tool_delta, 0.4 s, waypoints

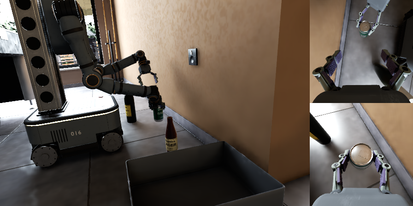R -14 360 1193, 8 62 78, 99 1 -11, 64. L -57 217 1315, 23 87 -45, -89 0 -46, 106. Camera 508, -2 26 96, 100 9 0

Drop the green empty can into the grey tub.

R467584372461501531497 L500500500
